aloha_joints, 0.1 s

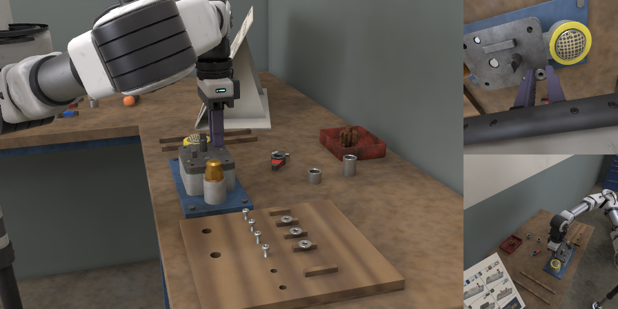R joints 62 106 -79 133 -71 87 -107, 572 48 75, 0 0 -100, 1 100 0, 17. Torso joints 480. Base. Camera 400 -822 383, 21 91 -36, 97 -24 -3
[1.074, 1.851, -1.375, 2.325, -1.231, 1.518, -1.867, 0.15, 0.480, 0.000, 0.000, 0.000]

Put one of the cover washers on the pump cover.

[1.074, 1.851, -1.376, 2.324, -1.231, 1.518, -1.867, 0.29, 0.480, 0.000, 0.000, 0.000]
